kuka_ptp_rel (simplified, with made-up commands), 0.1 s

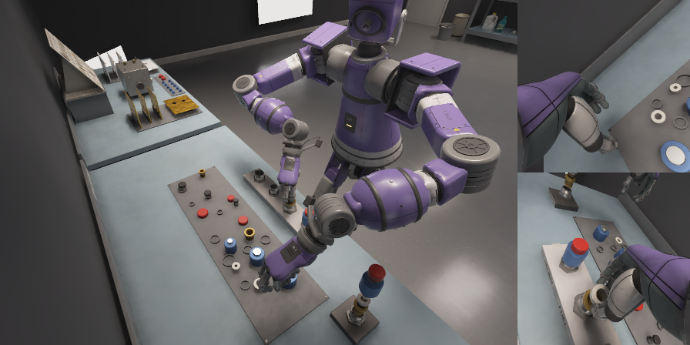R joints 81 28 -97 123 32 -68 65, 351 53 98, -1 0 -100, 77 64 -1, 29, tips 16 23 124, 24 67 125, 6 67 125, -11 42 56. L joints 102 55 -104 80 79 -41 22, 591 310 163, 0 0 -100, -98 18 0, 50, tips 14 -14 125, 24 -79 126, 6 -79 125, -10 -40 66. Torso joints 518. Base. Camera 814 573 789, -41 -64 -65, -83 55 -2

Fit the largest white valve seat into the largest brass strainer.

R: PTP_REL {A1 -0.39, A2 -0.04, A3 -0.17, A4 -0.40, A5 -0.45, A6 0.32, A7 -0.07}
R: GRIP(14.3)
L: GRIP(50.0)
